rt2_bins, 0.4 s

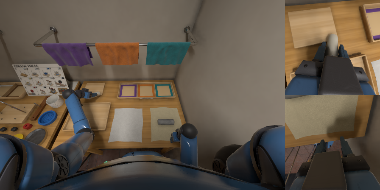R 236 -235 63, 0 0 -100, 0 -100 0, 50. L 639 431 86, 60 -23 -77, -36 -93 0, 44. Base. Camera 104 -2 778, 59 -2 -80, -3 -100 0

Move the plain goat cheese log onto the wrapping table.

0 128 128 128 128 128 128 119 85 78 131 129 129 79 151 128 128 128
